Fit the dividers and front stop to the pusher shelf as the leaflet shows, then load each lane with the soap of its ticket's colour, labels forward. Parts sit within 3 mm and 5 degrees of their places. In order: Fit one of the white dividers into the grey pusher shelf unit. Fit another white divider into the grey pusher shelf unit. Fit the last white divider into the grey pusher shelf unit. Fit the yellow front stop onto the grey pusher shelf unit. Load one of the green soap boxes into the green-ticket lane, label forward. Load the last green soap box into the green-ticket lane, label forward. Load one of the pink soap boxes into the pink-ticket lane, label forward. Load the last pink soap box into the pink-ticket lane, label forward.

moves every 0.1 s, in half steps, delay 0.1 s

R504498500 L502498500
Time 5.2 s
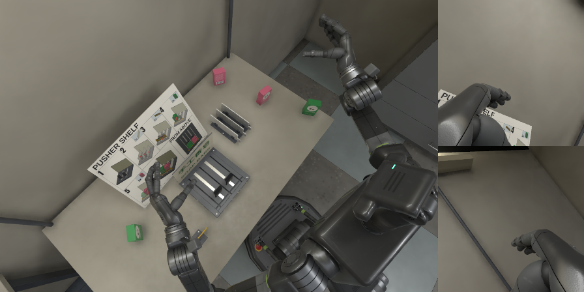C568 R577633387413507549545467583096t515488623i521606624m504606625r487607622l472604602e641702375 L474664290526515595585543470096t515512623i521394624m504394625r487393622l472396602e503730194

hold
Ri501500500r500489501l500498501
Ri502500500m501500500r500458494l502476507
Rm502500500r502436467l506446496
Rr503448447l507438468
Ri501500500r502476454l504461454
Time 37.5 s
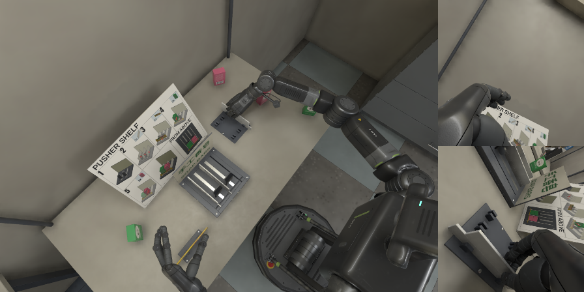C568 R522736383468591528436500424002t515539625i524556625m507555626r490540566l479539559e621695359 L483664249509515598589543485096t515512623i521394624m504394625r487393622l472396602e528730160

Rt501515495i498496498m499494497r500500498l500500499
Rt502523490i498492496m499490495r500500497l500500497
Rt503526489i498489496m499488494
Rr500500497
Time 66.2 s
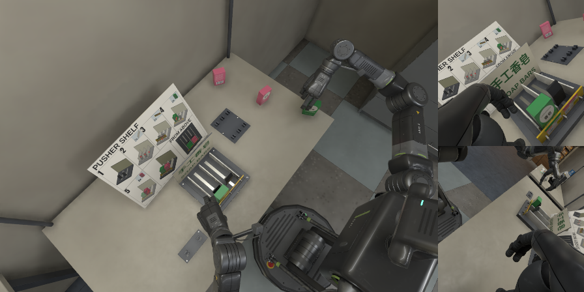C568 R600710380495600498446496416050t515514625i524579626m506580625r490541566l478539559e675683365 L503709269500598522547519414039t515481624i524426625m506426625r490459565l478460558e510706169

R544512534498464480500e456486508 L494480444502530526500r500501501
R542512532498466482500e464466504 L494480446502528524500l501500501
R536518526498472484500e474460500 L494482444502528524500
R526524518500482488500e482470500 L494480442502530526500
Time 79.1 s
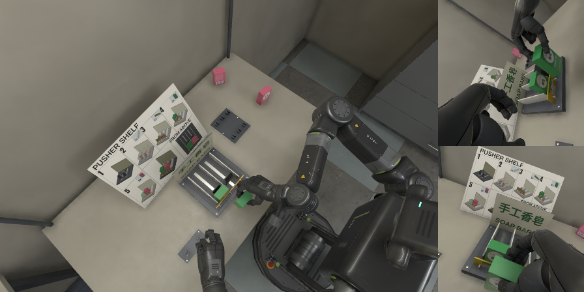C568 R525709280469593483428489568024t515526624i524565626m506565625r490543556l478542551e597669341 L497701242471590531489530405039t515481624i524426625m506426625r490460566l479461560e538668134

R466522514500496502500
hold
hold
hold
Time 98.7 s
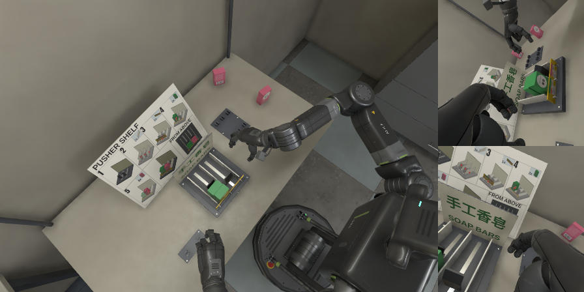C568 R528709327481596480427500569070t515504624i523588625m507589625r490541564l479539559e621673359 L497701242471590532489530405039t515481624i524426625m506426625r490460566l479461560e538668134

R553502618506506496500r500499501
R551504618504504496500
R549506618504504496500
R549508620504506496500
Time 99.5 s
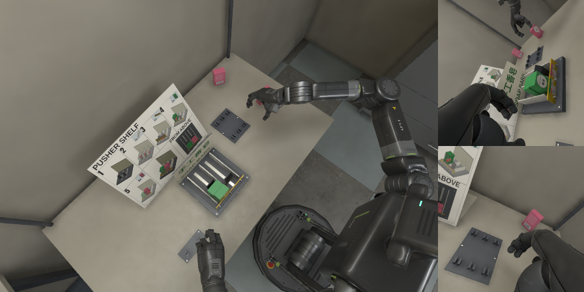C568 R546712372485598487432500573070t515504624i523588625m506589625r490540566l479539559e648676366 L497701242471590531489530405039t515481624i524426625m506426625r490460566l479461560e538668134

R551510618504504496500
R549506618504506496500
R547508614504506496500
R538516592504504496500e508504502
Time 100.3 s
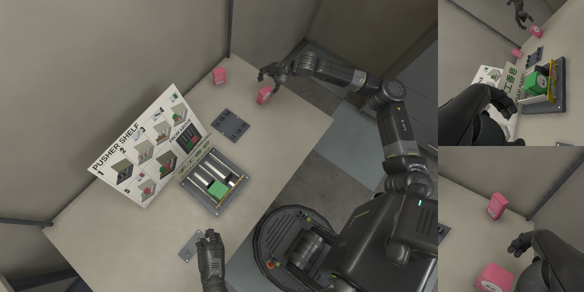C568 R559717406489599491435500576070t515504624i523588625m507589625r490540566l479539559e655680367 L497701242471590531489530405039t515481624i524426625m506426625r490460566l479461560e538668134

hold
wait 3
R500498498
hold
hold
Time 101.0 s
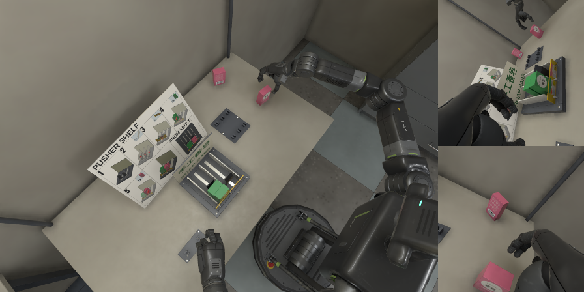C568 R559717406489599491435499576070t515504624i523588625m507589625r490540566l479539559e655680367 L497701242471590531489530405039t515481624i524426625m506426625r490460566l479461560e538668134

R500522498500502500500t500505500i501495500m500495500
R498548498498502498500
R498564498t500505500i500495500m500495500
R498556500t500504500i500495500m500495500
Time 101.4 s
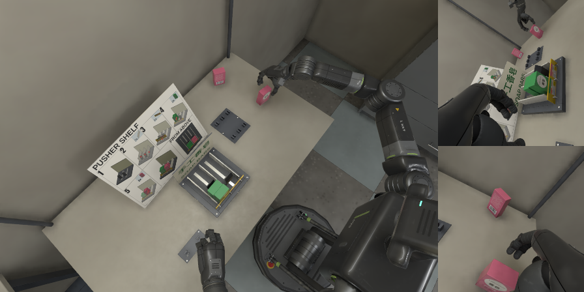C568 R559723406490599491436501577061t515508624i524584625m506585626r490540566l479539559e655681367 L497701242471590531489530405039t515481624i524426625m506426625r490460566l479461560e538668134

R502534500t500504500m500495500
R502514498t500504500i500497500
Rt500504500i500498500m500498499
R502498498t500512499i499494500m500494499r500501498l500500498
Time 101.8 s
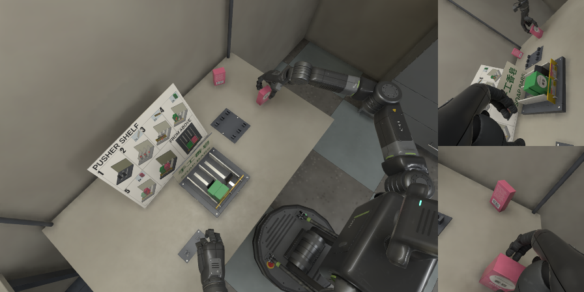C568 R559729406490599491436501577052t515513624i524580625m506580626r490540566l479539559e655684367 L497701242471590531489530405039t515481624i524426625m506426625r490460566l479461560e538668134

Rt500501500i500499500m500499500r500501500l500500501
Rt500502500i500496500m500496500r500500501l500500501
Rt500503500i500495500m500496500l500500501
Rt500504500i500495500m500495500
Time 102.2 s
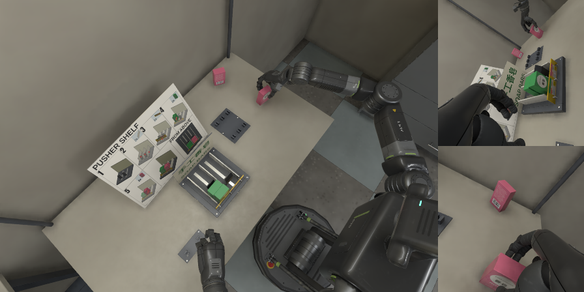C568 R559729405490599491436501577044t515517624i524576625m506576625r490540566l479539560e655684367 L497701242471590531489530405039t515481624i524426625m506426625r490460566l479461560e538668134

Rt500504500i500495500m500496500
Rt500504500i500495500m500496500
Ri500495500m500495500
Rt500504500i500495500
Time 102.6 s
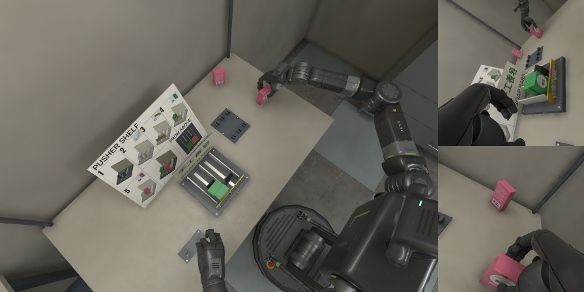C568 R559729405490599491436501577033t515523624i524569625m506570625r490540566l478539560e655684367 L497701242471590531489530405039t515481624i524426625m506426625r490460566l479461560e538668134

Rt500504500i500495500m500496500
Rt500501500i500497500m500495500
Ri500498500m500499500
Rt501515497i499493498m500495498r500500498l501500499
Rt502529490i498487495m499490495r500500497l501500497
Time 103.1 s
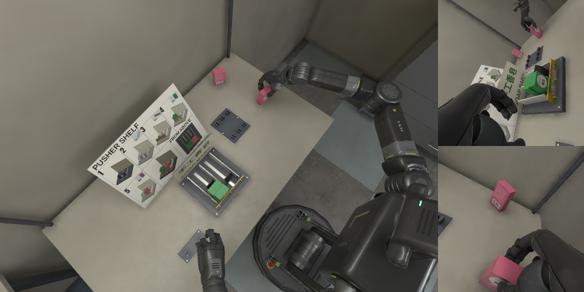C568 R559729406490599491436501577028t515523625i524566626m506566625r490540566l478539560e655684367 L497701242471590531489530405039t515481624i524426625m506426625r490460566l479461560e538668134

Rt504537485i498482493m499484493
Rt504535486r500500497l501500497
Ri497480493m499483493r500500497l501500497
hold
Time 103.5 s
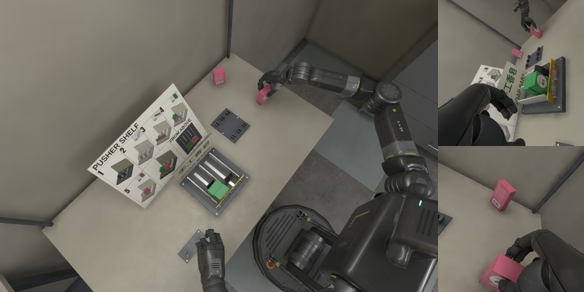C568 R559730406490599491436501577024t515527624i524566625m506566625r490540563l479539556e655684367 L497701242471590531489530405039t515481624i524426625m506426625r490460566l479461560e538668134

R500484494r500500497l500500498
R496462482r500500497l500500498
R490448454500498502500
R482454420500496502500e500476500
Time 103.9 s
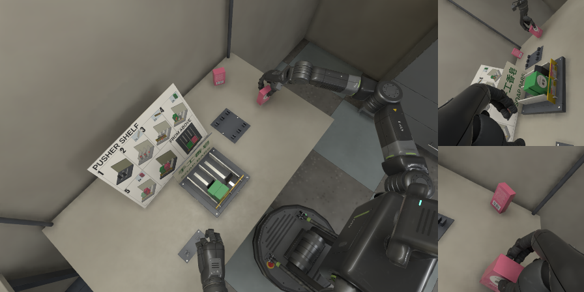C568 R558726404490599491436501577024t515527624i522566625m505566625r490540559l479539553e655684367 L497701242471590531489530405039t515481624i524426625m506426625r490460566l479461560e538668134

R478468394500496500500t503535485r500501498l500501499
R473474382500496500500
R473476382500494500500
R473476382r499501499l500501499
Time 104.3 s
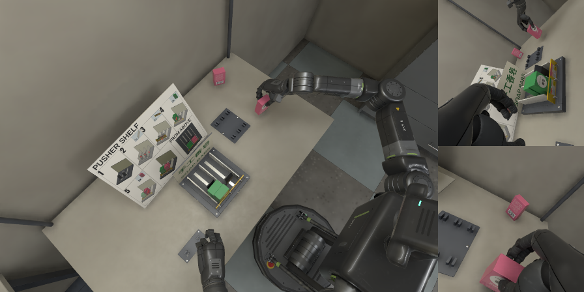C568 R554720384489599491434500575024t515527624i522566625m505566625r491540557l479540552e655680367 L497701242471590531489530405039t515481624i524426625m506426625r490460566l479461560e538668134

R473476382500494500500e464478496
R473476382
R473476382500494500500r500502499l500501499
R473478382498494498500
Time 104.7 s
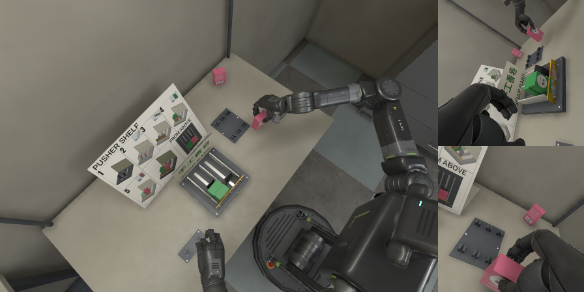C568 R548716362489599491432499573024t515527624i522566625m505566625r490541557l478541551e649677367 L497701242471590531489530405039t515481624i524426625m506426625r490460566l479461560e538668134

R473474384
R473474382498496500500e430474482
R473476384500494500500e430470478
R473478384500494500500e424470472
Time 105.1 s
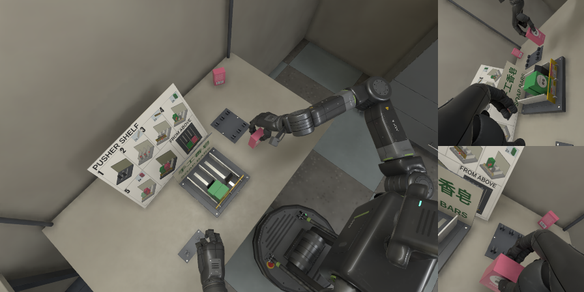C568 R543712340490599490429500571024t515527624i522566625m505566625r490543556l478542551e637673364 L497701242471590531489530405039t515481624i524426625m506426625r490460566l479461560e538668134

R475476384500494500500e424470468
R475476384498496500500
R469476388498494500500
R460478390
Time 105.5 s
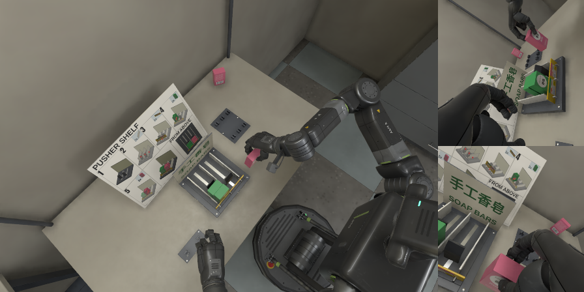C568 R538708318491599490427500568024t515527624i522566625m505566625r490543556l478542551e623668358 L497701242471590531489530405039t515481624i524426625m506426625r490460566l479461560e538668134

R442484406500494500500
R420492430e416490436
R418512458500496500500t502534486e432502446
R442534484
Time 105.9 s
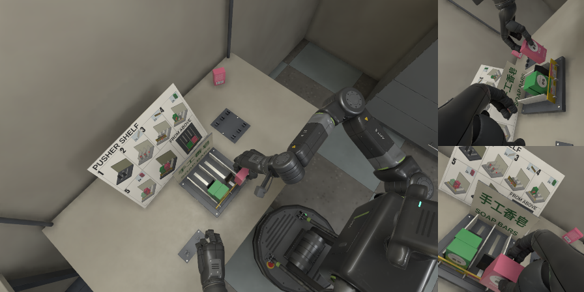C568 R525705301492599489425501566024t515527624i522566625m505566625r490543556l478542551e606665348 L497701242471590531489530405039t515481624i524426625m506426625r490460566l479461560e538668134

R472540500
R492522506
R502506504
hold
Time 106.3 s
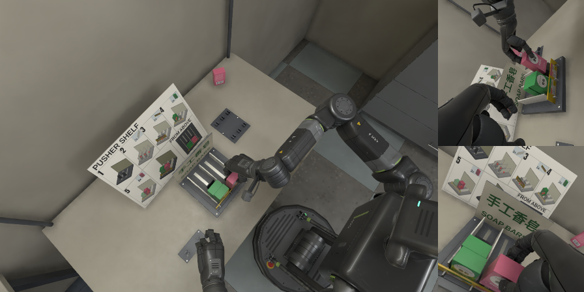C568 R519712300492599489424501566024t514527624i522566625m505566625r490543556l478542551e600668344 L497701242471590531489530405039t515481624i524426625m506426625r490460566l479461560e538668134

hold
hold
hold
hold
R504496502
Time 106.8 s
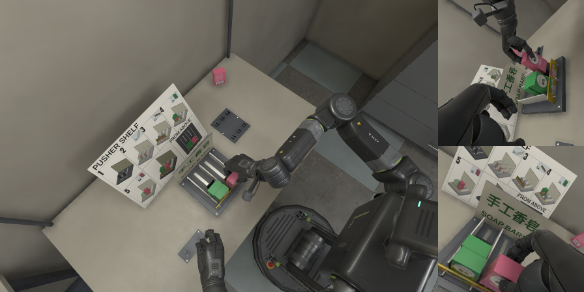C568 R519712300491599489424501565024t514527624i522566625m505566625r490543556l478542551e601668344 L497701242471590531489530405039t515481624i524426625m506426625r490460566l479461560e538668134

hold
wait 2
R498502504504500506500
R496510506508498510500
R494524508508498510500
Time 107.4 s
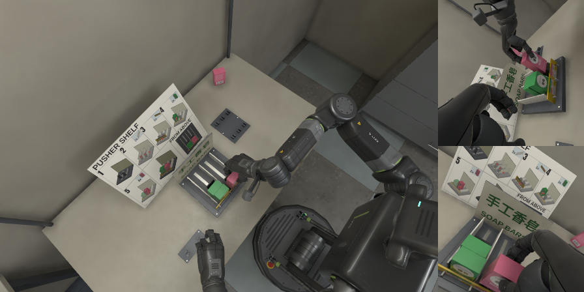C568 R519712301490599490424499565024t514527624i522566625m505566625r490543556l478542551e601668344 L497701242471590531489530405039t515481624i524426625m506426625r490460566l479461560e538668134

R496534508506500508500
R500548504500500500500
R504560500496500492500i499482494
R504562500492500488500e494528500
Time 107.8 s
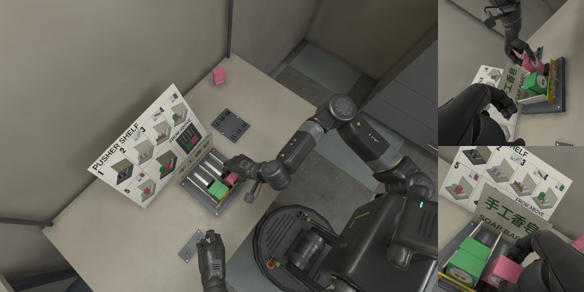C568 R518715301485599494424492565025t514525624i522564625m505565624r490543556l478542551e601671345 L498701242471590532489530405039t515481624i524426625m506426625r490460566l479461560e538668134

R500542500492500492500t504537485e494520498
R504520500e496510498
R504508500498500498500e498502498
Re498500498
